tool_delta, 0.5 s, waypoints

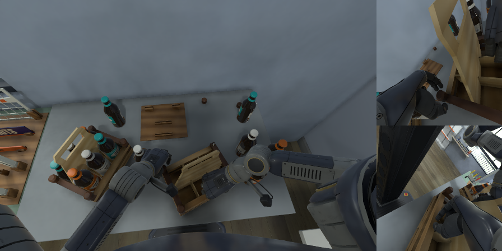R 85 687 123, -6 99 9, -89 -1 -45, 0, tips 15 36 124, 16 57 126, 6 44 74, -9 40 67, -21 39 59. L -93 664 202, 0 100 0, -34 0 -94, 38, tips 15 -20 124, 24 -73 125, 6 -73 125, -10 -40 66, -22 -39 60. Base. Head -6 60. Camera 774, 0 87 50, 100 0 0

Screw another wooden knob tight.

R502496509501500500505t502497501i499504500m500500500l500500500 L500500500500500500483t500492500i499510500m500510500r500500500l500500500 B500500500 E500500
